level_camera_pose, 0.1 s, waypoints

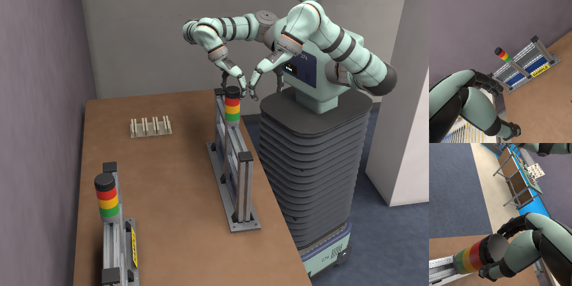R 60 763 1356, -1 100 -1, 78 0 -63, 58, tips 12 4 105, 18 74 105, 3 75 106. L 133 609 1081, 3 100 -5, 89 0 46, 59, tips 10 -4 104, 18 -76 105, 4 -75 105. Base. Camera 1142, 0 58 81, 100 0 0
R515691589499600499578500437058t500500500i500500500m500500500 L533652520503600495589500546059t500500500i500500500m500500500 B500500500

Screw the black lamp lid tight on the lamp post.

R515691589500600500581500442059t500499500 L533652520504600495589499546059t500501500i500501500
